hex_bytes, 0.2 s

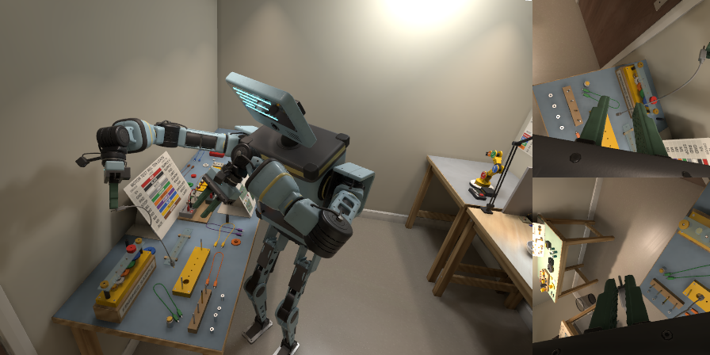R -413 538 721, 15 77 -63, -47 61 64, 11. L -154 533 719, -61 76 -24, -69 -36 62, 30. Base. Camera 995, 4 49 87, 100 -8 0

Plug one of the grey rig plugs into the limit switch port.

7167366ED9968868E9FFF84F9607A573C9478D8BA2800800800
